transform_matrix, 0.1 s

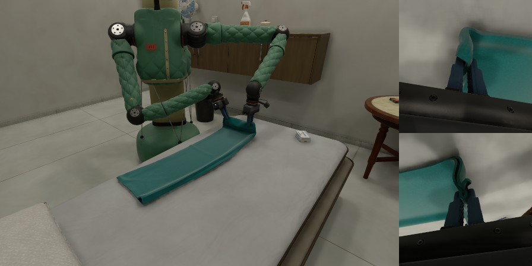R 339 420 80, 28 38 -88, -78 63 3, 8. L 456 537 79, 4 -5 -100, 70 -71 6, 9. Camera 1639 199 614, -90 3 -44, 4 100 -2
right matrix: -0.564 -0.778 0.275 0.339 -0.680 0.627 0.380 0.420 -0.468 0.027 -0.883 0.080; gripper: 0.008
left matrix: 0.711 0.702 0.039 0.456 0.703 -0.710 -0.045 0.537 -0.004 0.059 -0.998 0.079; gripper: 0.009

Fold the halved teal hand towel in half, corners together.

right matrix: -0.574 -0.772 0.273 0.358 -0.672 0.634 0.382 0.403 -0.468 0.036 -0.883 0.102; gripper: 0.005
left matrix: 0.714 0.699 0.037 0.476 0.700 -0.712 -0.045 0.521 -0.006 0.058 -0.998 0.101; gripper: 0.005
